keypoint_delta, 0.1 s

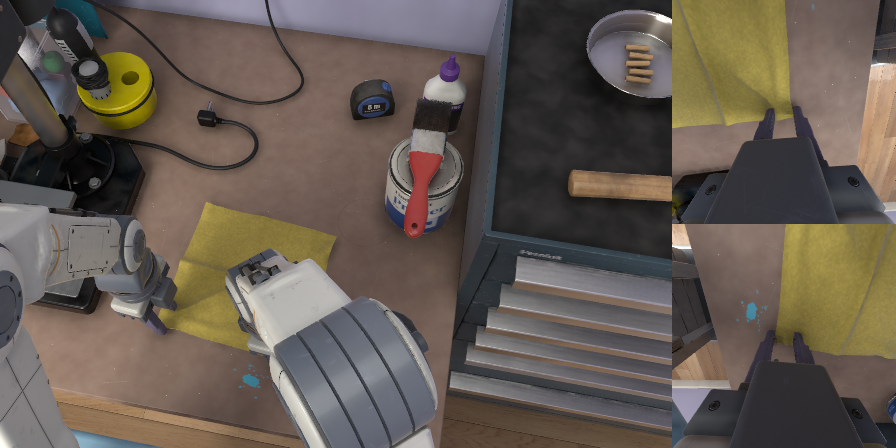R -90 906 255, 0 100 -1, 27 1 96, 27. L -262 905 306, 1 100 -1, -27 0 -96, 27. Camera 924, -1 89 45, 100 1 0

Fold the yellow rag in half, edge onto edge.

R500503500 L500504500500499500500499500
